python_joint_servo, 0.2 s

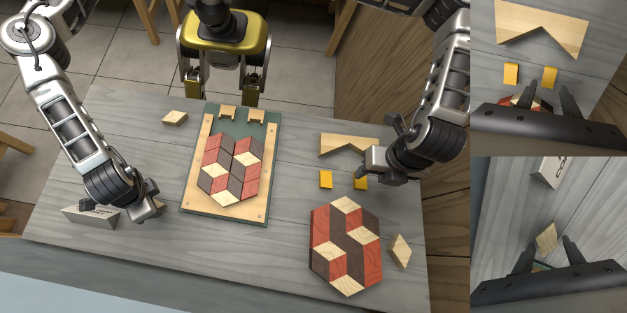R joints 90 9 -105 56 -81 77 -86, 558 -63 33, 0 0 -100, -75 -66 0, 53. L joints 83 80 -88 94 -92 85 14, 406 458 64, 0 0 -100, 0 100 0, 44. Torso joints 414. Base. Camera 621 176 641, -34 -8 -94, -17 98 -2
right.servo_j([1.569, 0.159, -1.837, 0.971, -1.418, 1.349, -1.494])
right.gripper.move(0.053)
left.servo_j([1.446, 1.388, -1.539, 1.640, -1.598, 1.478, 0.251])
left.gripper.move(0.044)
torso.move(0.414)
base.move(0.000, 0.000, 0.000)

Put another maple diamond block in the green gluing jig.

right.gripper.move(0.017)
